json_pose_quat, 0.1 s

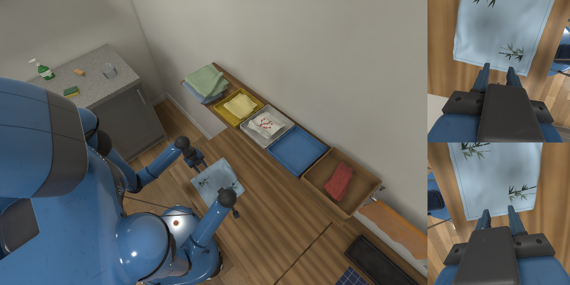R 394 -100 80, 16 31 -94, 99 -1 16, 41. L 399 107 81, 14 -31 -94, -99 2 -15, 40. Base. Camera 205 -392 1138, 28 47 -84, 78 -62 -9
{"right": {"position": [0.394, -0.100, 0.080], "rotation": [0.055, -0.692, -0.700, -0.169], "gripper": 0.041}, "left": {"position": [0.399, 0.107, 0.081], "rotation": [0.058, 0.682, -0.711, 0.162], "gripper": 0.040}, "base": [0.000, 0.000, 0.000]}

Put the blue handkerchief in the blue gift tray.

{"right": {"position": [0.407, -0.098, 0.069], "rotation": [0.078, -0.704, -0.692, -0.142]}, "left": {"position": [0.416, 0.101, 0.070], "rotation": [0.084, 0.681, -0.715, 0.137]}}
